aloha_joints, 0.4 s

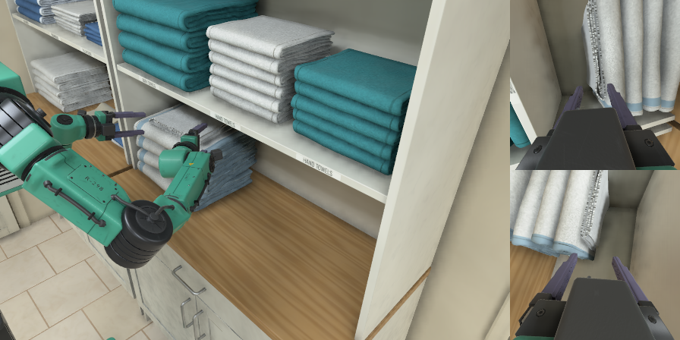R joints 26 49 -45 101 -134 10 96, 551 -43 260, 78 57 -24, 20 14 97, 68. L joints -1 67 -50 121 -55 -48 21, 483 191 250, 97 -7 -24, -24 2 -97, 47. Torso joints 908. Camera -37 -865 810, 58 60 -55, 72 -69 0
[-0.019, 1.163, -0.878, 2.109, -0.953, -0.833, 0.362, 0.59, 0.447, 0.848, -0.790, 1.760, -2.341, 0.180, 1.677, 0.85, 0.908]

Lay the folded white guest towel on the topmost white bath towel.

[-0.097, 1.181, -0.891, 2.095, -1.114, -0.881, 0.489, 0.94, 0.121, 1.062, -0.578, 1.923, -2.329, 0.039, 1.696, 0.95, 0.908]
